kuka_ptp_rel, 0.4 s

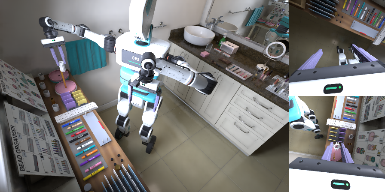R joints 104 109 -76 105 -68 108 -60, 274 -500 302, 16 31 -94, 89 -46 0, 33. L joints 110 40 -80 103 111 -108 68, 408 168 353, 0 0 -100, 0 -100 0, 128. Torso joints 399. Base. Camera 965 352 961, -70 -22 -68, -40 91 10

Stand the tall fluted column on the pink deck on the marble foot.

R: PTP_REL {A1 -13.61, A2 5.02, A3 5.37, A4 -9.43, A5 0.81, A6 -3.10, A7 -14.05}
R: GRIP(0.0)
L: PTP_REL {A1 -0.08, A2 -0.01, A3 -0.06, A4 -0.02, A5 -0.08, A6 0.07, A7 -0.05}
